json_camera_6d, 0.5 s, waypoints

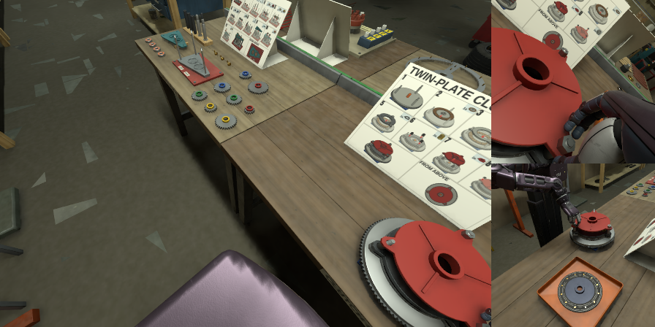R 425 292 348, -1 58 82, 81 -48 34, 28, tips 13 19 105, 20 60 105, 6 59 105, -8 33 55, -18 33 50. Base. Head 50 55. Camera 1427, 0 -58 -82
{"arm": {"position": [0.425, 0.292, 0.348], "rotation": [-0.588, -0.662, 0.465, 0.809, -0.477, 0.343], "gripper": 0.028, "thumb": [0.013, 0.019, 0.105], "index": [0.020, 0.060, 0.105], "middle": [0.006, 0.059, 0.105], "ring": [-0.008, 0.033, 0.055], "little": [-0.018, 0.033, 0.050]}, "base": [0.000, 0.000, 0.000], "head": [0.872, 0.958]}

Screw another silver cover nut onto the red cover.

{"arm": {"position": [0.424, 0.292, 0.348], "rotation": [-0.587, -0.663, 0.465, 0.810, -0.476, 0.343], "gripper": 0.011, "thumb": [0.013, 0.028, 0.105], "index": [0.019, 0.050, 0.106], "middle": [0.005, 0.049, 0.105], "ring": [-0.008, 0.033, 0.055], "little": [-0.018, 0.033, 0.050]}, "base": [0.000, 0.000, 0.000], "head": [0.872, 0.958]}
